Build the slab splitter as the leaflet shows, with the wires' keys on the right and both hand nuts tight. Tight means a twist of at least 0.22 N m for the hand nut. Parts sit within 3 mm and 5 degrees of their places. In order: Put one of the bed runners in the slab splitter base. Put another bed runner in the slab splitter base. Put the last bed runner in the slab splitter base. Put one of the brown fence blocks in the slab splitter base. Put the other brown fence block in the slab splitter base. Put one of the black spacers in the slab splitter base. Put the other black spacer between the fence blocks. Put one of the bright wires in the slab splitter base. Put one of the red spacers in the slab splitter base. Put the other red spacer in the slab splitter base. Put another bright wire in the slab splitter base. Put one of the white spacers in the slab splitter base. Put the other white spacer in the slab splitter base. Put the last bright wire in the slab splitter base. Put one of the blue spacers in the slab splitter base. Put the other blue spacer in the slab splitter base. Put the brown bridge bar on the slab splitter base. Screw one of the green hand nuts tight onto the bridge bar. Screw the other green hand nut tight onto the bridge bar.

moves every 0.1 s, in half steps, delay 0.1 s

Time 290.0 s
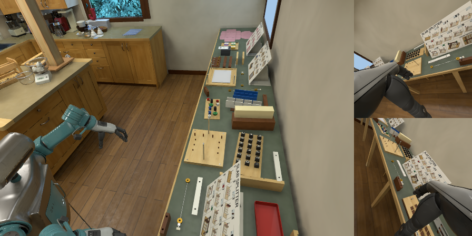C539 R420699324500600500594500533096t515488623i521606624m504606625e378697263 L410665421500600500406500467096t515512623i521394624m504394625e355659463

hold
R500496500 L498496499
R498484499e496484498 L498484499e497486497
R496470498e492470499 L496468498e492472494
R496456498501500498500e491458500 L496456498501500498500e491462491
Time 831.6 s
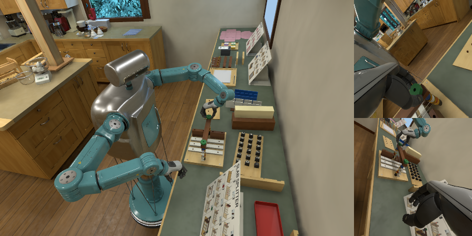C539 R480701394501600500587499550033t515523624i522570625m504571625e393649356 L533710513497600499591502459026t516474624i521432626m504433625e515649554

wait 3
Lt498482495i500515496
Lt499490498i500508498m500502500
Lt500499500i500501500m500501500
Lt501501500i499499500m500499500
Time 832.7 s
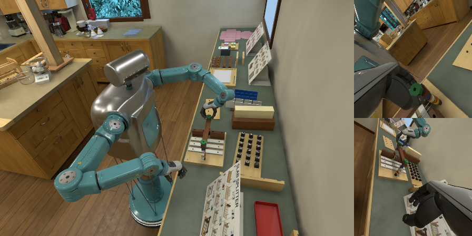C539 R480701394501600500587499550033t515523624i522570625m504571625e393649356 L534710513497600499591502459032t516477624i520429626m504431625e515649554

Lt499508500i501491499m500491500
Li500493500
Lt500503500
hold
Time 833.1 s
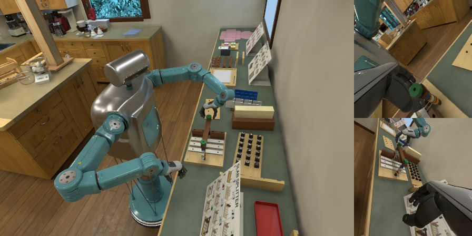C539 R480701394501600500587499550033t515523624i522570625m504571625e393649356 L534710513498600500591502459049t515485624i521420626m504421625e515649554

Lt500501500i500501500m500499500
L500502500500480500500
L498502499500440500500
L497502501502408501500e493504556
L499500502502396501500e485498572
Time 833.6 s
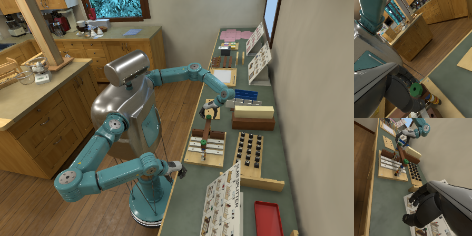C539 R480701394501600500587499550033t515523624i522570625m504571625e393649356 L534710513498600499597502477049t515485624i521421626m504421625e515650557

L499498502502394501500e478498584
L500496500500392500500e470496592
L500500500500392500500e462496595
L500500500500394500500e457492592
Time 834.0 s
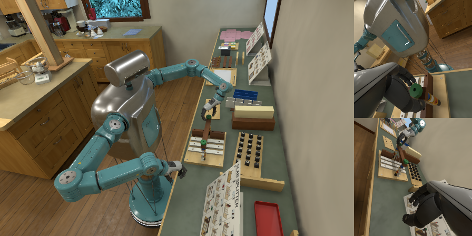C539 R480701394501600500587499550033t515523624i522570625m504571625e393649356 L533710513499600500586501552050t515485624i521421626m504421625e511650573

L499500502500394500500e454488584
L500498500500394500500e451484576
L500496500500400500500e453478562
Re499494502 L498500499500412500500e464470541
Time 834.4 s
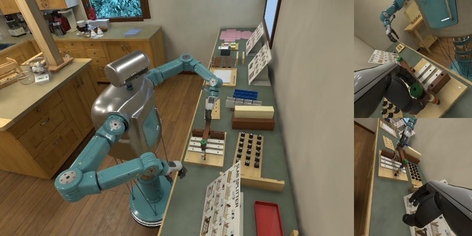C539 R480701394501600500587499550033t515523624i522570625m504571625e393650356 L534710513499600501524500597050t515485624i521421626m504421625e501647590

Re500498500 L498500499500422500500e474460524
L498502499500428500500e481466513
L499498497500430500500e488488512
Re500500500 L498498499500430500500e493518510
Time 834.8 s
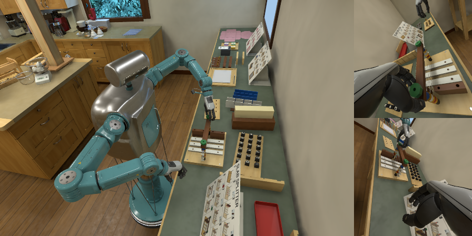C539 R480701394501600500587499550033t515523624i522570625m504571625e393650356 L533710513499600501466499594050t515485624i521421626m504421625e495640596

Re501502498 L500498500500426500500e502530505
Re500504500 L502502501502418501500e514526489
L505496498501408498500
L501498498501400498500
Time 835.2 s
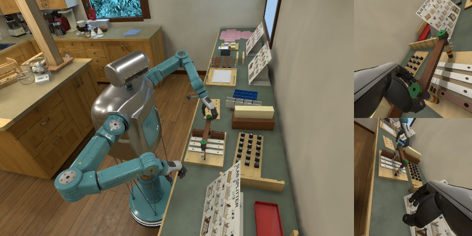C539 R480701394501600500587499550033t515523624i522570625m504571625e393650356 L533710513498600501422498562050t515485624i521421626m504421625e496644597

L501500498501396498500e552494427
L503502499503394499500e556490409
L503502499504392500500e553494401
L500500500504392502500e544502401
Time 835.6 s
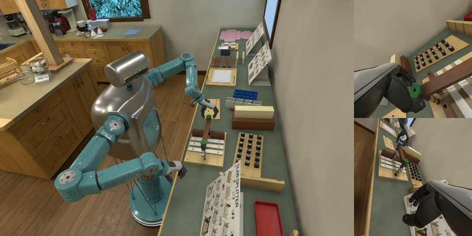C539 R480701394500600500587500550033t515523624i522570625m504571625e393650356 L533710513498600499400498493050t515485624i521421626m504421625e506644583

L498500499504394502500e533492401
L498500499504394502500e522464402
L500498500504402500500e512456414
L500500500503440499500e505476450
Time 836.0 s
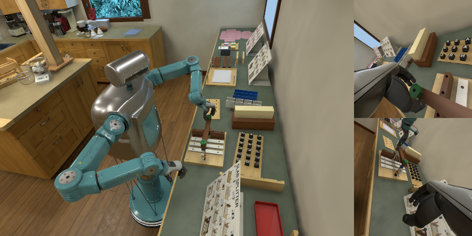C539 R480701394501600500587499550033t515523624i522570625m504571625e393649356 L533710513498600499434498425050t515485624i521421626m504421625e513641563

L500500500e503492484
hold
hold
hold
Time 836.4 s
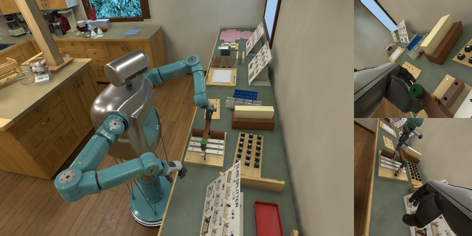C539 R480701394501600500587499550033t515523624i522570625m504571625e393649356 L533710513499600500457499410050t515485624i521421626m504421625e513637557

hold
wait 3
Lt500497500i500503500m500503500
Lt500495500i500505500m500505500
Li500505500m500505500
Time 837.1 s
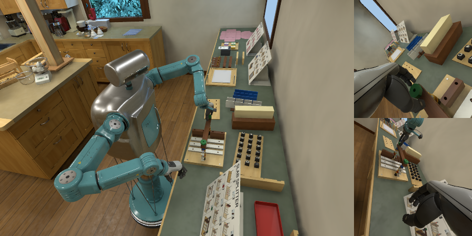C539 R480701394501600500587499550033t515523624i522570625m504571625e393649356 L533710513499600500456499410049t515485624i521421626m504421625e513637557

Lt500496500i500506500m500505500
Lt500496500i500506500m500505500
Li500506500m500505500
Lt500497500i500506500m500505500
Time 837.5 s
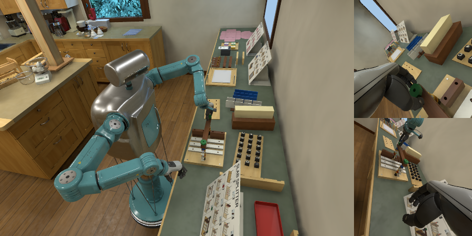C539 R480701394501600500587499550033t515523624i522570625m504571625e393649356 L533710513499600500456499410037t515480624i521428626m504428625e513637557

Lt500496500i500501500m500505500
Lm500505500
Lt500499500m500499500
Lt500494499i500508498m500502499
